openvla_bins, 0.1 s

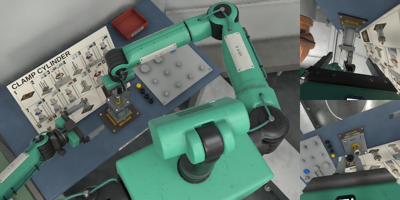R -116 -37 1436, -4 42 90, -85 46 -25, 27. L -218 61 1396, 72 -50 49, -67 -68 29, 110. Base. Camera 1436, 4 -42 -91

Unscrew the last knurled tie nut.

128 128 128 126 146 165 63 128 128 128 128 128 128 255 128 128 128
